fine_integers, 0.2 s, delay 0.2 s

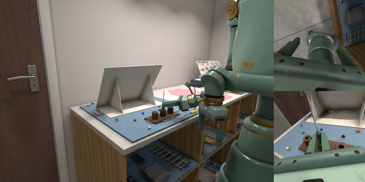R 431 -169 882, 87 -42 -25, -43 -90 0, 13. L 334 100 848, 0 0 -100, 0 -100 0, 110. Base. Camera 657 617 1142, -9 -97 -23, -100 10 0
43052,-16918,88166,22364,-5071,17295,1263,33416,9960,84764,-31414,-1,7,11000,0,0,0

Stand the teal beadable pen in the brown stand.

42986,-16875,88132,22386,-5074,17274,2763,33436,9940,84758,-31415,-1,6,11000,-2,-12,0
